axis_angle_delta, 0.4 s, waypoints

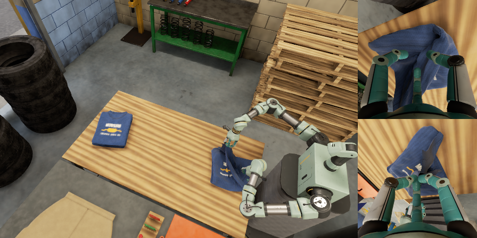R 564 -127 202, 9 22 -97, -84 -50 -19, 0, tips 0 -7 144, 7 6 144, -5 1 142. L 365 10 106, 2 -13 -99, -17 98 -13, 45, tips 0 30 147, 27 -15 147, -27 -15 146. Base. Camera 681 802 1604, 18 -58 -80, -94 -34 4

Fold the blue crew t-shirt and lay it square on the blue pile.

right position: 2.1 -2.3 -0.8; rotation: -0.56 0.28 0.78 5.8; gripper: 3.6; thumb: 0.0 2.7 -2.1; index: -3.2 -2.1 -3.3; middle: 3.1 -1.6 -3.0
left position: 0.7 -7.7 -0.4; rotation: 0.51 0.12 0.85 7.7; gripper: 4.5; thumb: 0.0 0.1 0.0; index: 0.0 0.0 0.0; middle: 0.0 0.0 0.0
base: 0.0 0.0 0.0
